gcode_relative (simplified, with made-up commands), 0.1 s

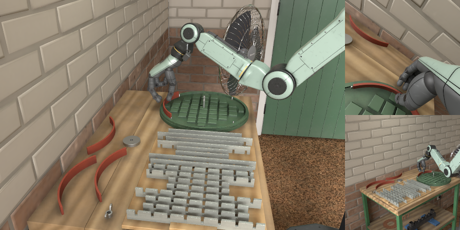R 631 -365 44, -8 4 -100, 94 -33 -9, 18, tips 19 38 148, 31 75 150, 8 75 150, -14 48 79. Base. Camera 776 733 514, -14 -88 -44, -99 16 -1

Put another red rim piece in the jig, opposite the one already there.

G91 G1 X-0.3 Y-0.2 Z7.0 A-0.6 B-0.5 C0.0 S20.6
